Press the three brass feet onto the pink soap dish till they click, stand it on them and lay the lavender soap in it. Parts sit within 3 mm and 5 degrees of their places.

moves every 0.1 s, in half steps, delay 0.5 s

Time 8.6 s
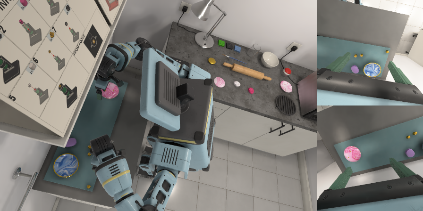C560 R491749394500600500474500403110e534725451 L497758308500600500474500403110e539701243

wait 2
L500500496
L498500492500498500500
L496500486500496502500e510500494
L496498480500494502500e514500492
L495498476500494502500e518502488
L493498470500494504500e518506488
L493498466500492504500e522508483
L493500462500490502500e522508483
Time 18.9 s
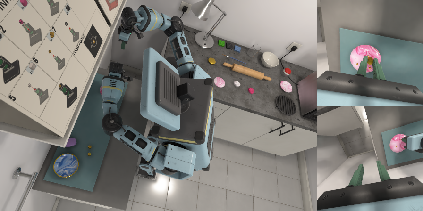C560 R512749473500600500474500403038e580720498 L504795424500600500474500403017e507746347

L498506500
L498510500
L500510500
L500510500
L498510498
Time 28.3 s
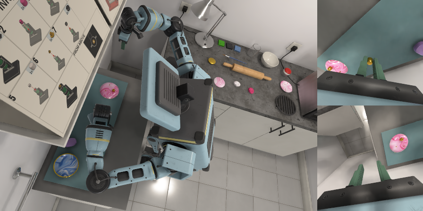C560 R512749473500600501474500403038e580720498 L487790376488597523413501450017e495747290

L521500610
L519506608
L516512602
L512518578
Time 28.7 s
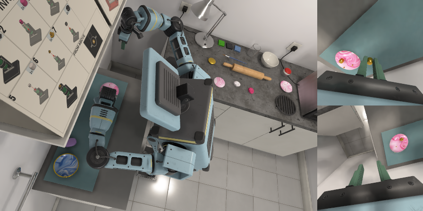C560 R512749473500600501474500403038e580720498 L491790401488597522413501450017e495746315

L507522552
L501516524
L498508506
L498504498
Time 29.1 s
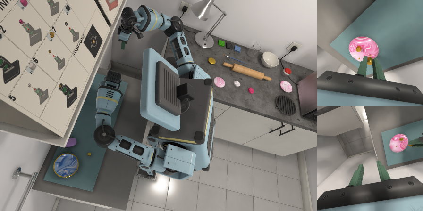C560 R512749473500600501474500403038e580720498 L495791422488597522413501450017e500745333

L500502498
hold
hold
L500500498
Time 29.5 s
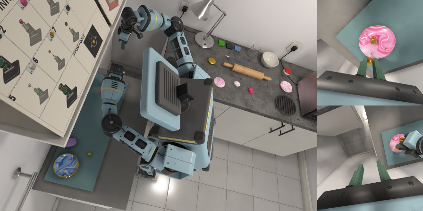C560 R512749473500600500474500403038e580720498 L497795435487597523413501450017e506747345

L500504494
L502506492
L502508494
L502508496
L502510498
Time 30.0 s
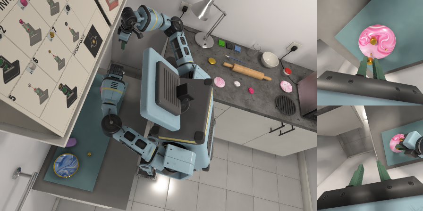C560 R512749473500600500474500403038e580720498 L497795434488596523413501450017e505747345

L500510500
L500510500
L500510500
L500508500
